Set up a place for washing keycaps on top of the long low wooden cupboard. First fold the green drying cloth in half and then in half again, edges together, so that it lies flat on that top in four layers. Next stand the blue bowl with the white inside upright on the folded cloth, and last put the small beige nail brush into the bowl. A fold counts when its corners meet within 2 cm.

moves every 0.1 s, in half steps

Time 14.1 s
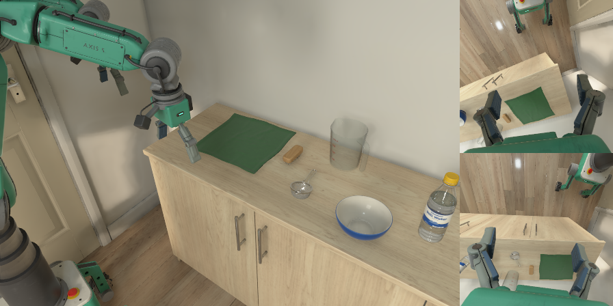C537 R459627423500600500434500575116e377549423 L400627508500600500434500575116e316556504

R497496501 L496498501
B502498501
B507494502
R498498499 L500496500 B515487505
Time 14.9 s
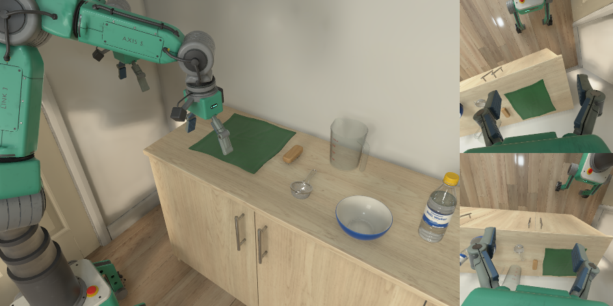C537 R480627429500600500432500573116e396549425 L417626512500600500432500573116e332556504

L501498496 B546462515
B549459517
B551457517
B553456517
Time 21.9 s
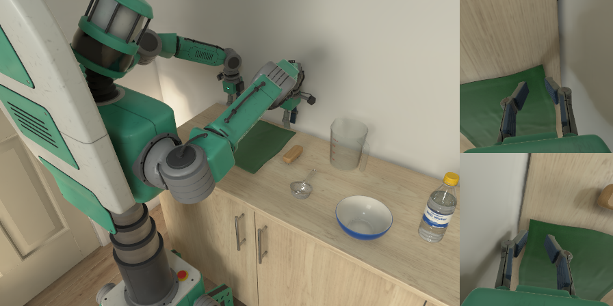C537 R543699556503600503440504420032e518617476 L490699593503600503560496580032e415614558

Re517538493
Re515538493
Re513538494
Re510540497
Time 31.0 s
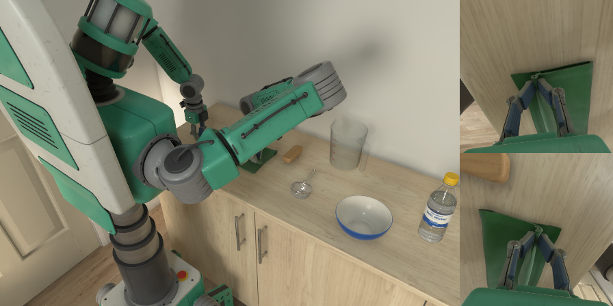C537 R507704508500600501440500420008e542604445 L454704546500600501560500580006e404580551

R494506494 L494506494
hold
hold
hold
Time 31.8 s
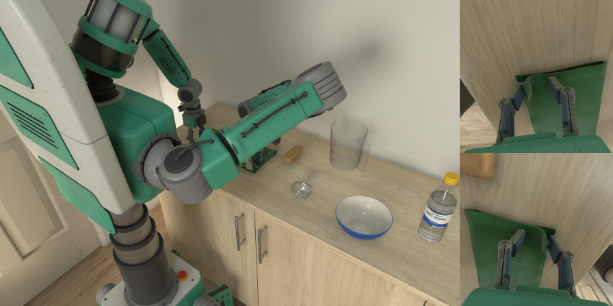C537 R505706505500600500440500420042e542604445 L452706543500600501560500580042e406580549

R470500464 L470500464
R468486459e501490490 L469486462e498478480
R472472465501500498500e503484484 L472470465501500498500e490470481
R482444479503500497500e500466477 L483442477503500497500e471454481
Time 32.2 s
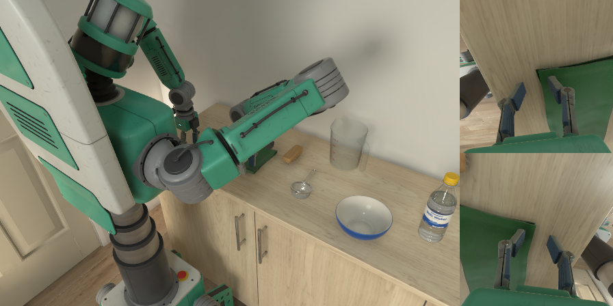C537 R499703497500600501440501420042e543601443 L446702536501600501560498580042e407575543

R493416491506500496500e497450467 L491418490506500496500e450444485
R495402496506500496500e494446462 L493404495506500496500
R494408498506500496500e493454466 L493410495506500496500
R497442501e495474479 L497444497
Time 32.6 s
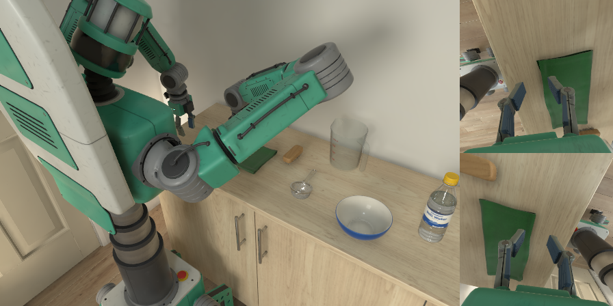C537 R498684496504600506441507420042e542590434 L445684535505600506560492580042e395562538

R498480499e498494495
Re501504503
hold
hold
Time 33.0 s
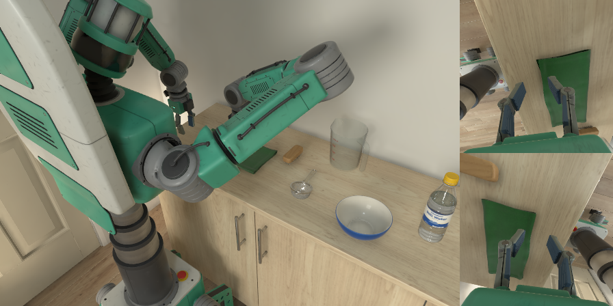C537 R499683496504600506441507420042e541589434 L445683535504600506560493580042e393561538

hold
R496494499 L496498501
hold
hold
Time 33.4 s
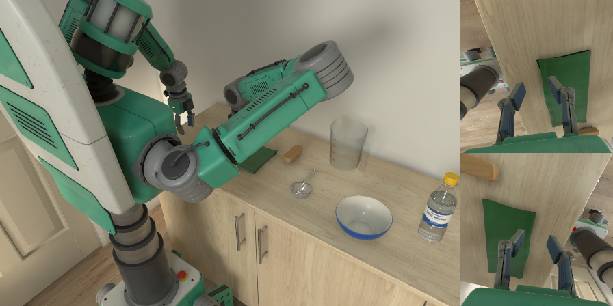C537 R498683496504600506441507420042e541589433 L445683535504600506560493580042e393561539

L497496501
hold
hold
R522496474501514504500 L515502493500488500500
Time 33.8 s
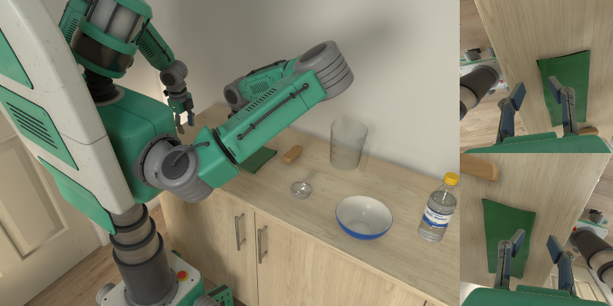C537 R499683496503600506440507420042e541589433 L445683535504600506559493581042e393561539

R550494448500530513500 L534504487498476499500
R563494435501534515500e541528394 L545504480498472499500
R563496435501534515500e536536390 L546502482500472500500
R562496437499534515500 L544502484500472500500
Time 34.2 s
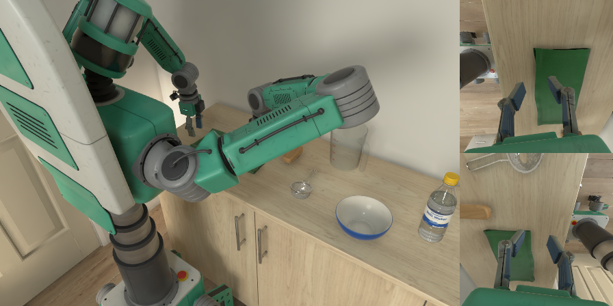C537 R513682483493600507421499439042e549593412 L455685532503600506541494591042e401563535

R560494438499534515500 L543504485498470499500
R557494440499534515500 L541504487499470497500
R558494438499534515500e504544393 L541504487499472497500
R560494438499534515500e498552397 L541502485498472499500
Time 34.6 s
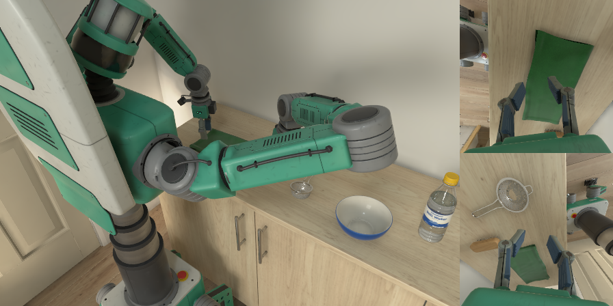C537 R526682469484598510409489460042e551601388 L465686529502600505520495598042e408566531

R559494440499534515500e492554402 L543502485498472499500
R561494441499534515500e486554413 L543504485498472499500
R560494438499534515500e480556417 L541504485499472497500
R560494438497534514500e477560420 L541504485499472497500
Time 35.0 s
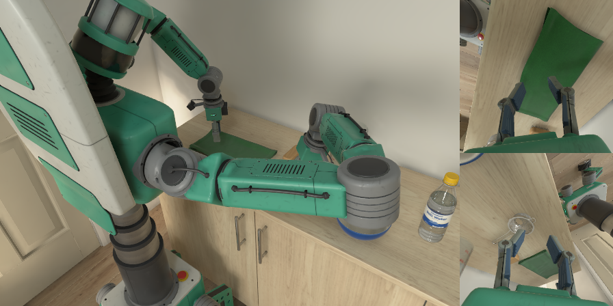C537 R539681456475596515404478485042e548614367 L475687525501600504499496600042e415571527

R556494443497532514500 L539502486498474499500e527528497
R535494466499520508500 L522502491498482499500e511530529
R510496489 L504500499e496530554
Le488534564
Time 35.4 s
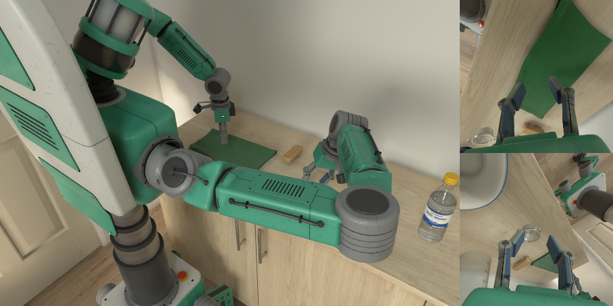C537 R546681450472594519404472496042e545622357 L480688524501600504488496599042e417576531

Le488540566
Le490548566
Le490554564
Le491562562
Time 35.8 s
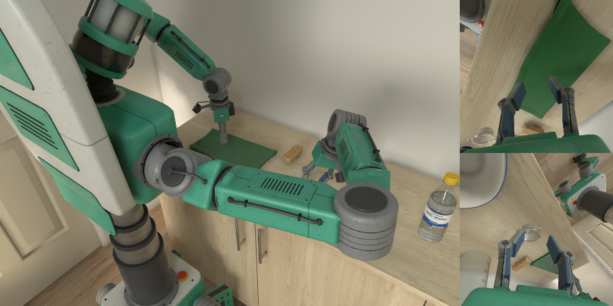C537 R546681450473594518404473496042e545622357 L479688524501600504488497599042e413584546

Le490568560
R508496490499506502500 L505498498500496500500e497564544
R533494467499518508500 L524500493500484500500e518546508
R553494445500528513500 L539502486500476500500e534526480
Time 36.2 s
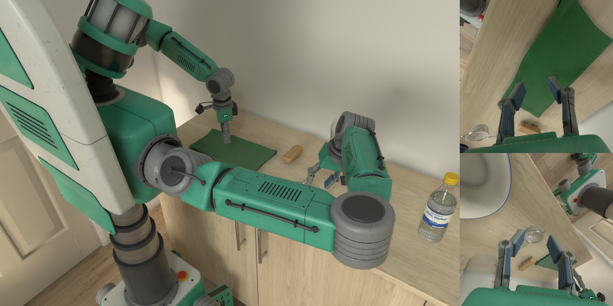C537 R549680448471594519404470502042e544625355 L481688524501600503483497599042e412596555

R561496435501534515500 L543504479498472499500e538520471
R562496437501534515500 L544504484498472499500e536518470
R561494441499534515500 L541504487498472499500e536520470
R559492440499534515500 L541502487499470497500e534520470
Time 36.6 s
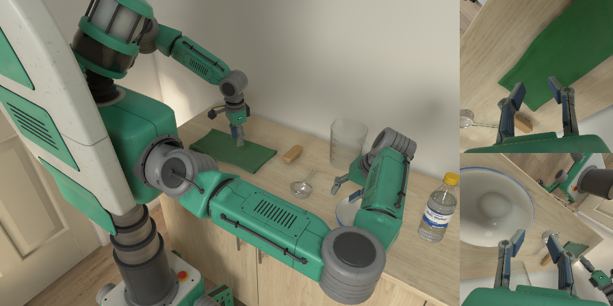C537 R565680432466589529414458528042e538636346 L493690520500600502460498592042e420600548

R559492440499534515500 L539504486499470497500e535522468
R559492440499534515503 L538504488499472497497e535524468
R561494441499534515503 L536504487498472499500e533524467
R558496444499534515503 L532506488498472499500e530526468
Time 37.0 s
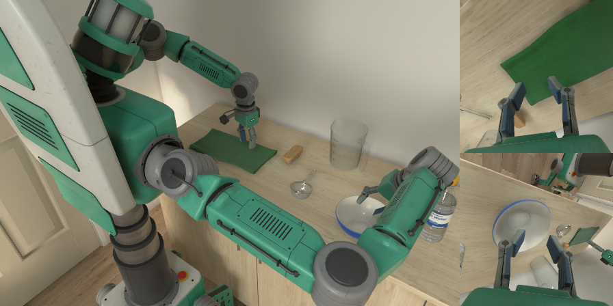C537 R579679420464585538429448548044e534641343 L501691517499600501441499581042e426604542

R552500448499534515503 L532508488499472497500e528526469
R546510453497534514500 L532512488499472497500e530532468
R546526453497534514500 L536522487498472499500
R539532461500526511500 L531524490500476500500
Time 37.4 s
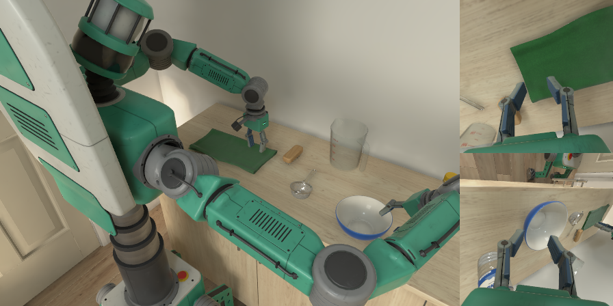C537 R589684409465581547449442564045e534642342 L509696515500600500426500567039e431609536

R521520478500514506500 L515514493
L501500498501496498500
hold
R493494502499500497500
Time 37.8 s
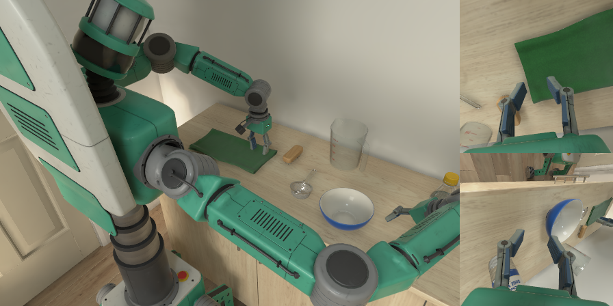C537 R591686408466581548453441566045e534642342 L511697514500600500423500564039e433612534

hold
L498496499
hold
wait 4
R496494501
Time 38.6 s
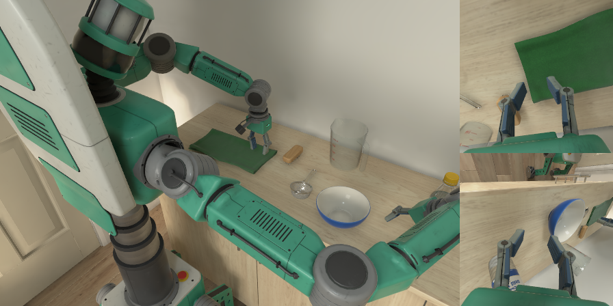C537 R591686408466581548452442566045e534642342 L511697514500600500423500564039e433612534

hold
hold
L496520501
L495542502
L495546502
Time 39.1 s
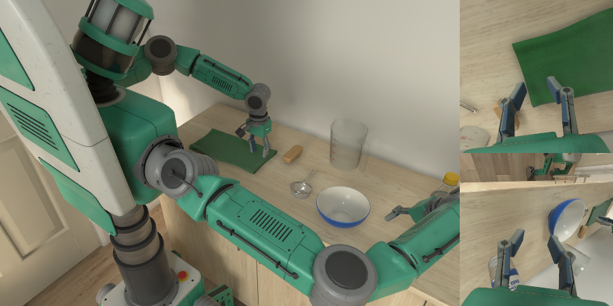C537 R591685408466581548452442566045e534642342 L511702515500600500423500564039e434614534

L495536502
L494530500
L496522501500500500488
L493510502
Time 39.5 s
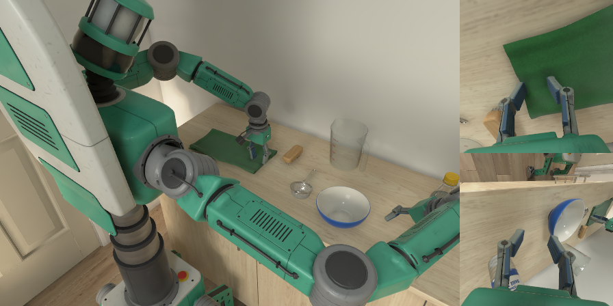C537 R591685408466581548452442566045e534642342 L510708515500600500423500564039e435618533

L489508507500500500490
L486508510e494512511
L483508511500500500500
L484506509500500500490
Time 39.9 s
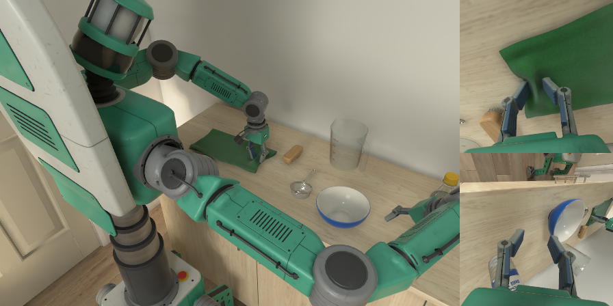C537 R591685408466581548452442566045e534642342 L509708516501600500423501564028e433618536

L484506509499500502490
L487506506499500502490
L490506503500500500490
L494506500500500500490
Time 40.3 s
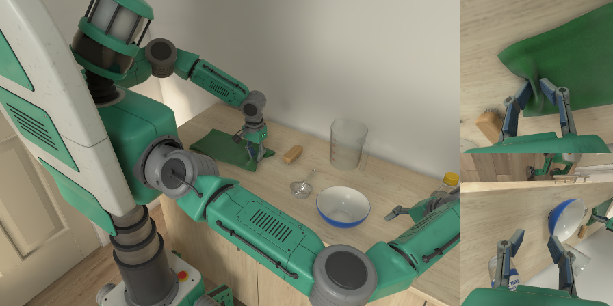C537 R591685408466581548452442566045e534642342 L507708517501600500423501564019e432617538

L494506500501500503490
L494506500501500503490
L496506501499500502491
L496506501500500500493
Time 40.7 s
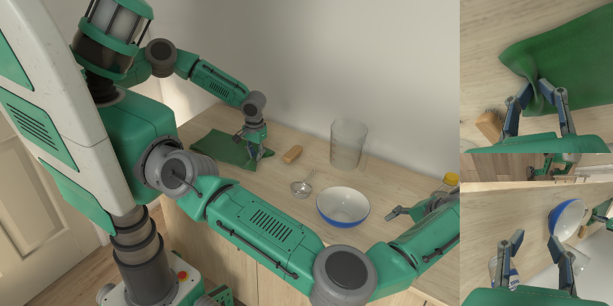C537 R591685408466581548452442566045e534642342 L507708517500600500424500564013e432617537

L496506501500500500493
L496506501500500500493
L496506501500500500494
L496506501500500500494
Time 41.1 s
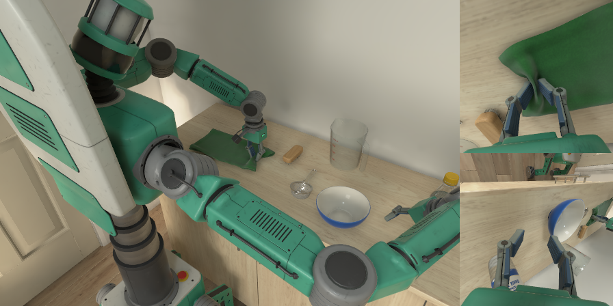C537 R591685408466581548452442566045e534642342 L507708517501600500424500564010e432617537

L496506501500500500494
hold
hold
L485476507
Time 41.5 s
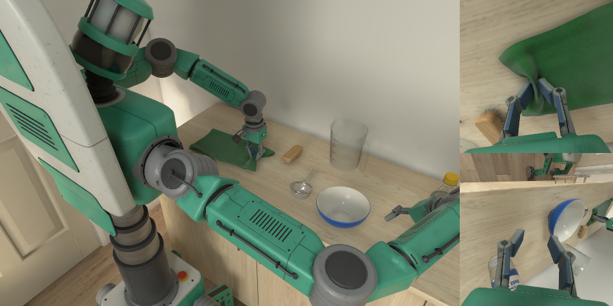C537 R591685408466581548452442566045e534642342 L507708518500600501423500564010e432617537

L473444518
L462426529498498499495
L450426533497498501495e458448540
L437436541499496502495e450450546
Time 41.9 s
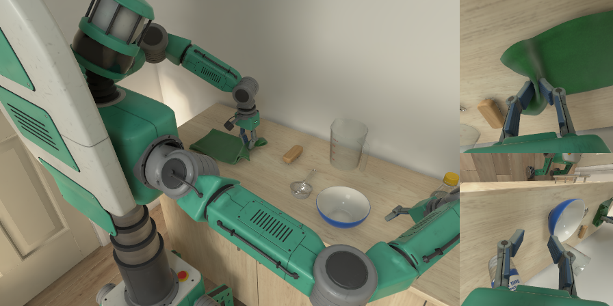C537 R591685408466581548452442566045e534642342 L500695523500600500423500564009e425605544

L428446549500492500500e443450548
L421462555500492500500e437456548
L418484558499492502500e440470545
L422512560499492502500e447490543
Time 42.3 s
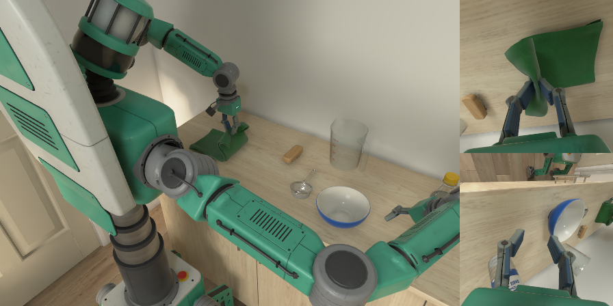C537 R591685408466581548452442566045e534642342 L484688534500600500420500560009e411594555

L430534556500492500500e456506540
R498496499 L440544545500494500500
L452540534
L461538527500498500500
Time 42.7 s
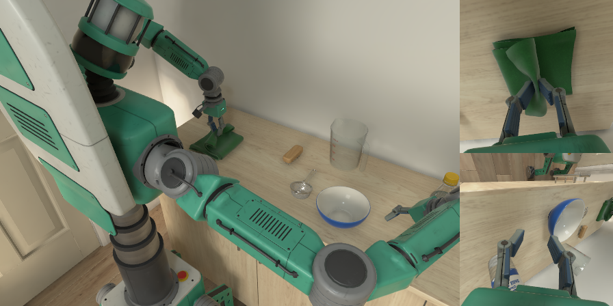C537 R591685408466581548452442566045e534642342 L471697544500600500418500557009e402596562

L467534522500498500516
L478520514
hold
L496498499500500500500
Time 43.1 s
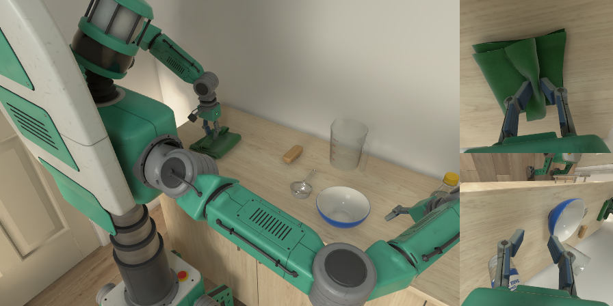C537 R591685408466581548452442566045e534642342 L467702547500600500417500556017e400597564

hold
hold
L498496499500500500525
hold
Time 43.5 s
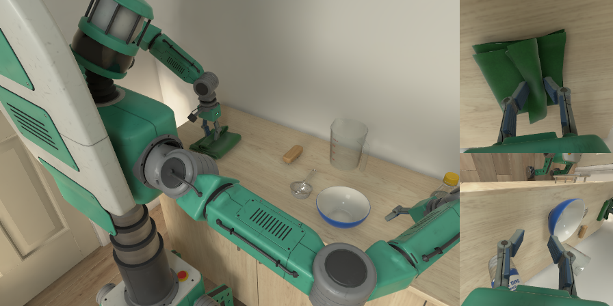C537 R591685408466581548452442566045e534642342 L467702547500600500417500556039e400597564

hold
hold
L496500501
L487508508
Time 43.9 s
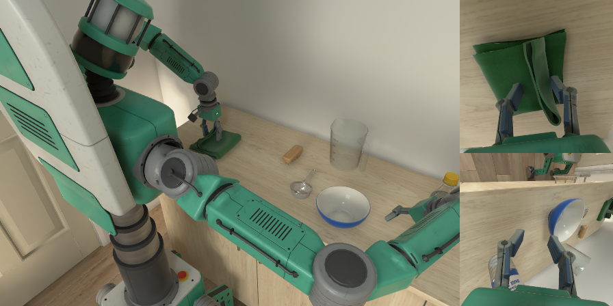C537 R591685408466581548452442566045e534642342 L467702547500600500417500556050e400597564

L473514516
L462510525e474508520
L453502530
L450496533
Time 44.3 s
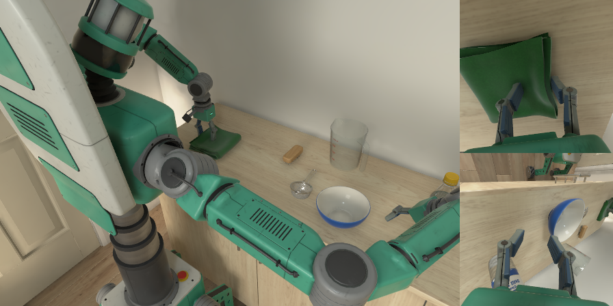C537 R591685408466581548452442566045e534642342 L460704552500600500417500556050e394597568

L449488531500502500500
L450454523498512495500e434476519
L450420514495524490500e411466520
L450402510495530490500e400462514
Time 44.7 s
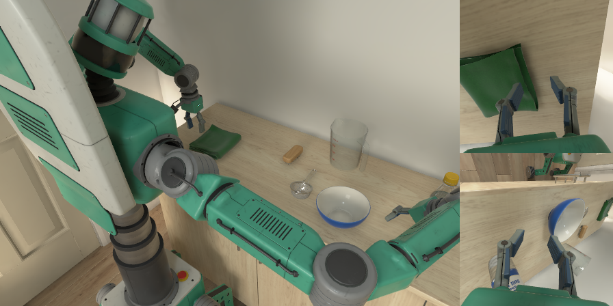C537 R591686408466581548452441566045e534642342 L451698557503600499421503561050e379592572

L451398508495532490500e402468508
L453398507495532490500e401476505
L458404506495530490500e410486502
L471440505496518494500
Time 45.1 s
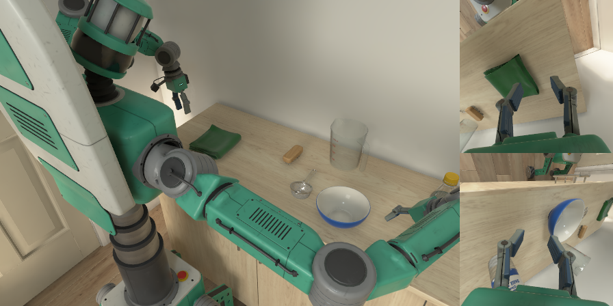C537 R591685408466581548452442566045e534642342 L440675558512599493440512579050e356586573

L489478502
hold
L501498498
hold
